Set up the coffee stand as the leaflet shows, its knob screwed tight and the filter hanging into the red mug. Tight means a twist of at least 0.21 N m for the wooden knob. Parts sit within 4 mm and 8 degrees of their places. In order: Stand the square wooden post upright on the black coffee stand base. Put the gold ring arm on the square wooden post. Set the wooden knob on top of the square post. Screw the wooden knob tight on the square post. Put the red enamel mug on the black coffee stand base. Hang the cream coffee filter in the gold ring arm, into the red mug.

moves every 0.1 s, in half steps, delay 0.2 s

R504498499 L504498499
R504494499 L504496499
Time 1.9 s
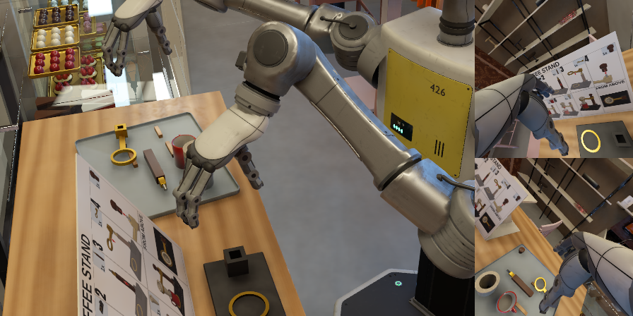C536 R439659559500600500417500444104t509490633i525612635m507613635r489613631e475655644 L481660444500600500583500555104t509510633i525388635m507387635r489387631e565656417

R503488501e497492495 L503488501e498492501
R503478501e498480497 L503478501e498480501
R503468501e498470497 L504468499e498470501
R504458499e496464493 L504458499e497464502
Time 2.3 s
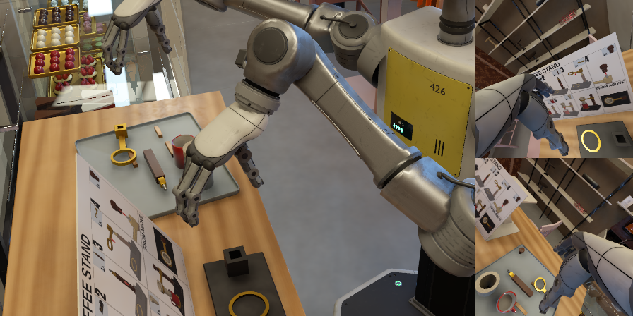C536 R439657559500600500417500444104t509490633i525612635m507613635r489613631e475653644 L481657444500600500583500555104t509510633i525388635m507387635r489387631e565654417

R504448499e494460492 L504448499e495456503
R504446499e494456492 L503448501e495454503
R503450501e496456493 L503452501e497456502
R502450499e497456495 L503452498e498456501
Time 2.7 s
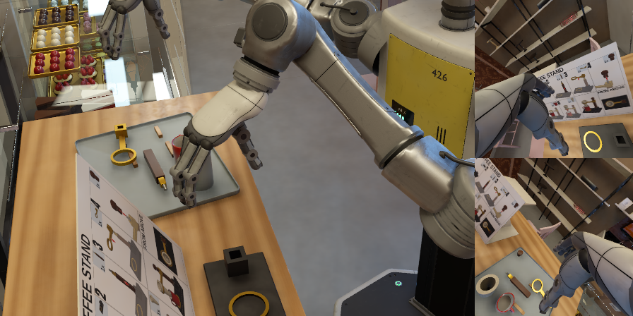C536 R439647559500600500417500444104t509490633i525612635m507613635r489613631e474645644 L481648444500600500583500555104t509510633i525388635m507387635r489387631e565645417

R503454498e497458495 L503456498e498458501
R504456499e498460497 L504456499e498460501
R504458499e498462497 L504458499e498462501
R503458501e497464495 L503458501e498462501
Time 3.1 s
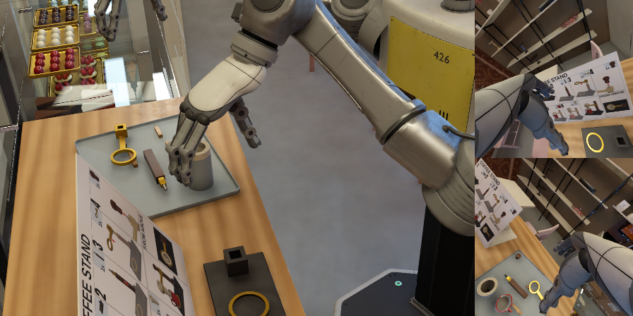C536 R439638559500600500417500444104t509490633i525612635m507613635r489613631e474635643 L481639444500600500583500555104t509510633i525388635m507387635r489387631e565636417

R503460501e497464495 L503460501e498464501
R504460499e497466495 L504460499e498464501
R504462499e497468495 L504464499e498468501
R504466499e497470495 L504468499e497470499
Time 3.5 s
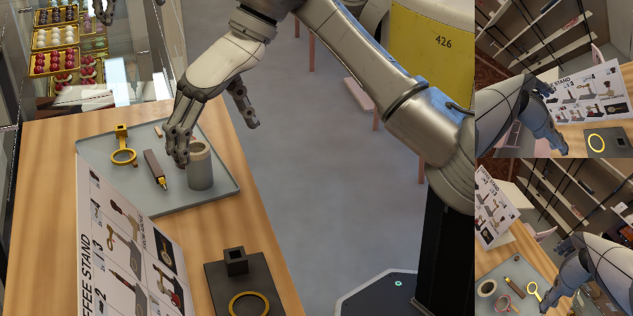C536 R439630559500600500417500444104t509490633i525612635m507613635r489613631e474627643 L481630444500600500583500555104t509510633i525388635m507387635r489387631e565627417

R502462499e498464497 L504462499e497466499
R503456498e497460495 L504456499e497460502
R504460499e497464495 L504460499e498464501
R506462501e497466495 L504462499e498466501
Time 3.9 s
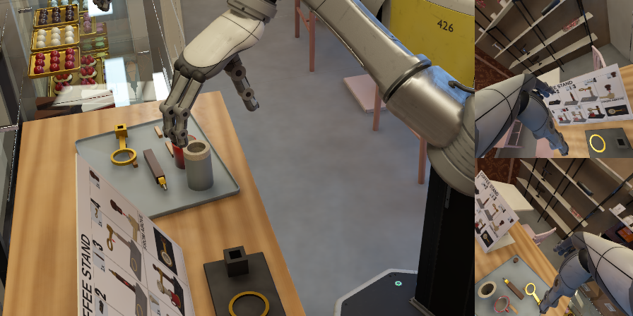C536 R439622559500600500417500444104t509490633i525612635m507613635r489613631e474619643 L481622444500600500583500555104t509510633i525388635m507387635r489387631e565620417

R503462501e497466495 L503462501e498466501
R504462499e497468495 L503464501e498466501
R504464499e497468495 L504466499e498468501
R504464499e497470495 L504464499e496468501
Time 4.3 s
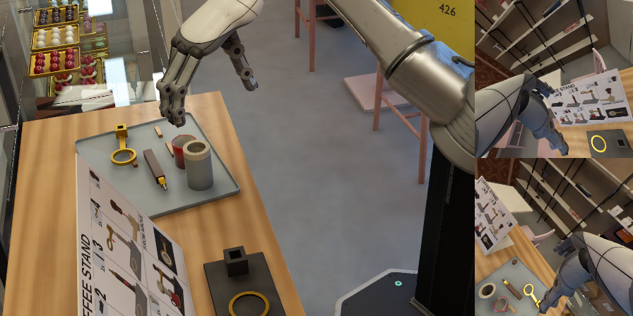C536 R439616559500600500417500444104t509490633i525612635m507613635r489613631e475614644 L481616444500600500583500555104t509510633i525388635m507387635r489387631e565614417

R504462499e495466496 L504462499e496466501
R504458499e498460497 L504458499e497462499
R504460499e499460498 L504462499e500462500
R504468499e499468498 L504470499e499470498
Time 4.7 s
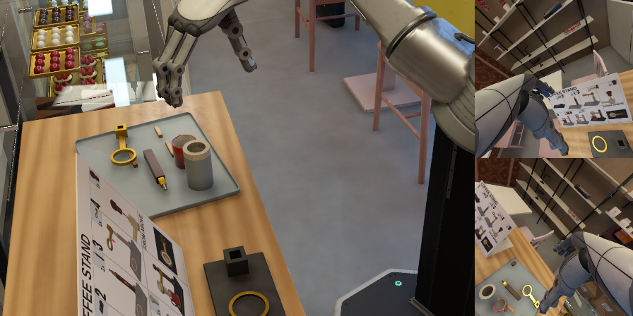C536 R439607559500600500417500444104t509490633i525612635m507613635r489613631e475604644 L481607444500600500583500555104t509510633i525388635m507387635r489387631e565604417

R504480499e496480498 L504480499e497480499
R502490499e496494498
hold
hold
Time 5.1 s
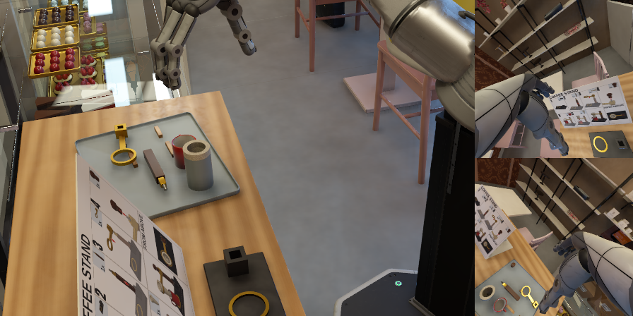C536 R439603559500600500417500444104t509490633i525612635m507613635r489613631e475599644 L481603444500600500583500555104t509510633i525388635m507387635r489387631e565600417

hold
L504496499
hold
B503506500
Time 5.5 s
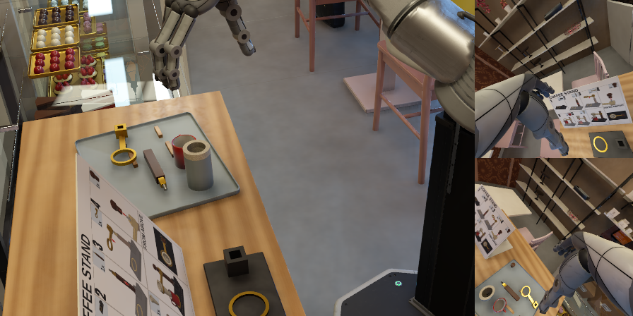C536 R438603559500600500417500444104t509490633i525612635m507613635r489613631e475599644 L481603444500600500583500555104t509510633i525388635m507387635r489387631e565600417

B508516500
B513527500
B518537500
B523547501
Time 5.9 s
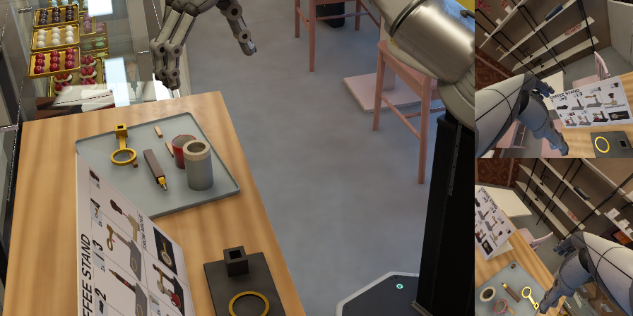C536 R439603554500600499417500444104t509490633i525612635m507613635r489613631e475599637 L481603439500600499583500555104t509510633i525388635m507387635r489387631e566600410

B526554501
B528558501
B529560500
B529560500
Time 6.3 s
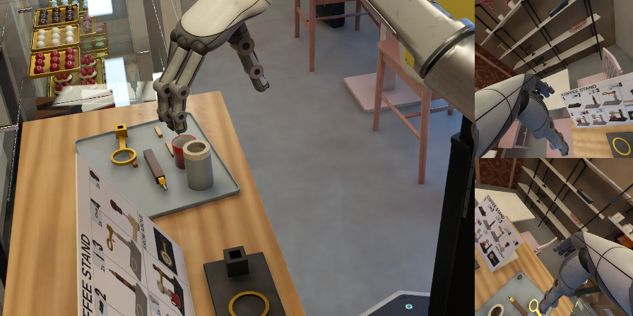C536 R443603528500600500417500444104t509490633i525612635m507613635r489613631e478599613 L485603413500600500583500556104t509510633i525388635m507387635r489387631e570600386

B527557501
B525553501
B522545501
B518536500
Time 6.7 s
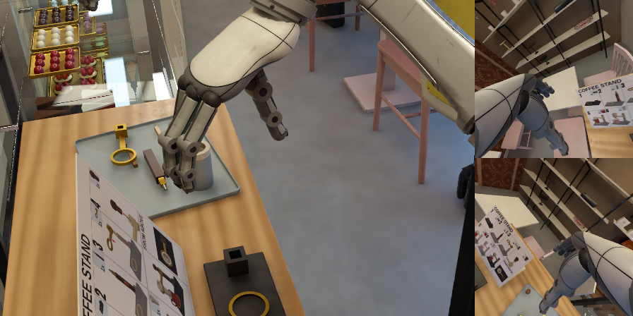C536 R447603502500600500417500444104t509490633i525612635m507613635r489613631e483599587 L489603387500600500583500556104t509510633i525388635m507387635r489387631e574600360

B513526500
B507515500
hold
hold
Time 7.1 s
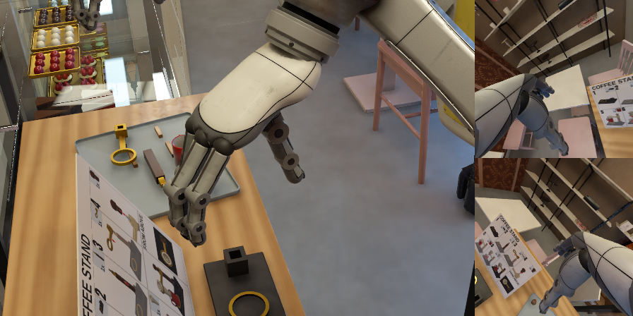C536 R449603489500600500417500444104t509490633i525612635m507613635r489613631e484599576 L491603374500600500583500556104t509510633i525388635m507387635r489387631e575600349

hold
hold
hold
hold
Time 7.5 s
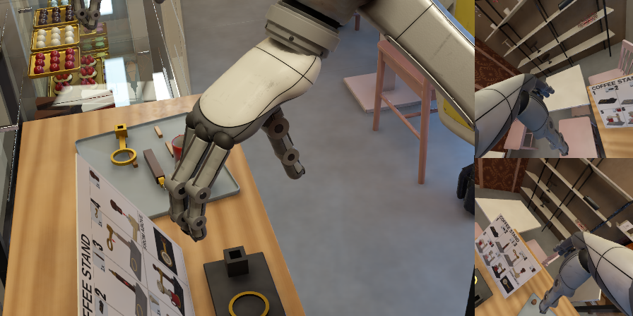C536 R448603490500600500417500444104t509490633i525612635m507613635r489613631e484599574 L491603375500600500583500556104t509510633i525388635m507387635r489387631e575600347

hold
hold
hold
hold
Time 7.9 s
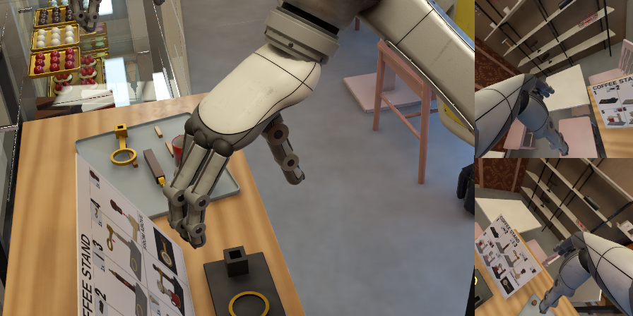C536 R448603489500600500417500444104t509490633i525612635m507613635r489613631e484599574 L491603374500600500583500556104t509510633i525388635m507387635r489387631e576600347

hold
Rr500499500
Rr499479500
Ri501500500r499445485
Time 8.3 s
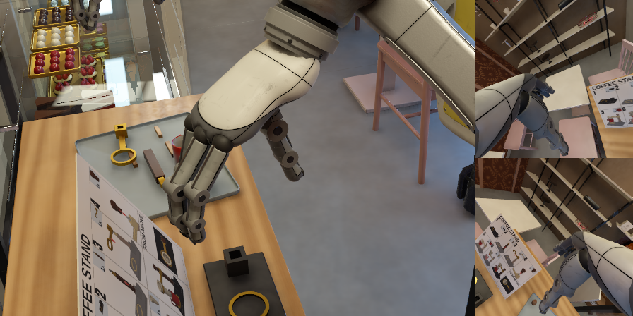C536 R448603490500600500417500444104t509490633i525612635m507613635r489613631e484599574 L491603375500600500583500556104t509510633i525388635m507387635r489387631e575600347

Rr500436458
Rr501455444
Rr502484457
hold
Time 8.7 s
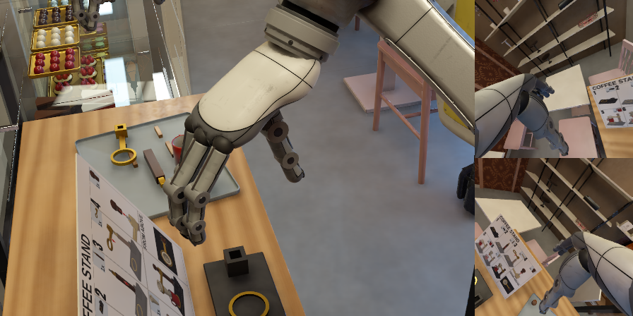C536 R448603489500600500417500444104t509490633i526612635m507613635r488545592e484599574 L491603375500600500583500556104t509510633i525388635m507387635r489387631e576600347

Rr501500494
Rr500500498
R503502498499502498500
R502510496500508493500
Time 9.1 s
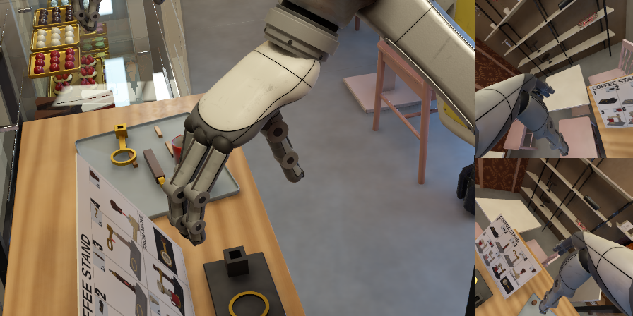C536 R448603489500600500417500444104t509490633i526612635m507613635r490543572e484599574 L491603374500600500583500556104t509510633i525388635m507387635r489387631e576600347

R500524493497514485500e493504490
R497536488497522478500e492502488
R493550486497532471500e489504483
R492564484498542465500e487506480
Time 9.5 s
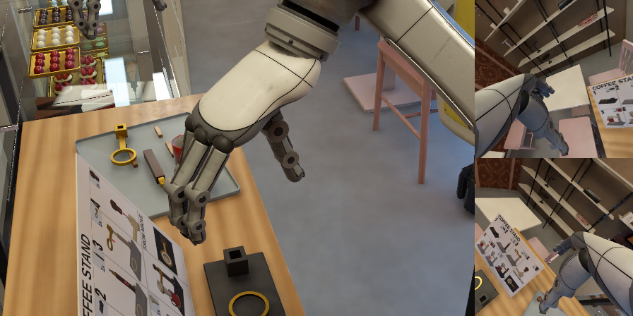C536 R448606488507600498414505450104t509490633i526612635m507613635r489543572e484599574 L491603374500600500583500556104t509510633i525388635m507387635r489387631e576600347

R490576482499552460500e485504474
R490586485503560457500e485506474
R489596491505570458500e484508472
R486602497511580459500e484508472
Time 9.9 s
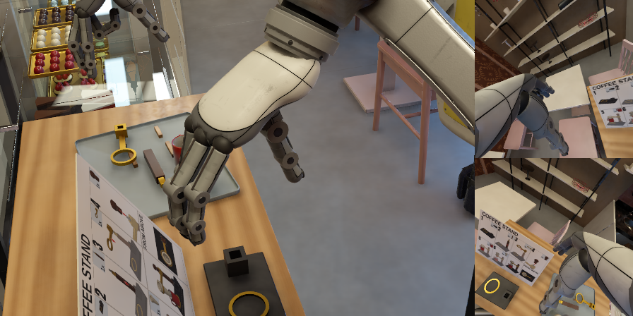C536 R447621485533594490407530480104t509490633i526612635m507613635r489543572e482600570 L491603374500600500583500556104t509510633i525388635m507387635r489387631e576600347

R483610507516588460500e483504468
R483614518524592464500e484506470
R484616533531598472500e484502465
R484616544538602477500e484504465
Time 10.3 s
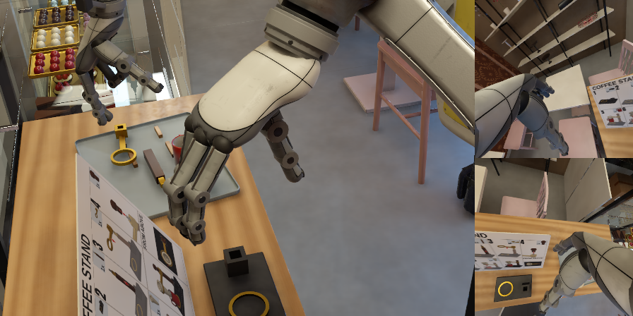C536 R444643484549583473425556535104t509490633i526612635m507613635r489543572e479601566 L491603374500600500583500556104t509510633i525388635m507387635r489387631e576600347

R484610562545604484500e485506467
R487604577552602491500e486500466
R487592588558600500500e486502466
R489576599561596507500e486500466
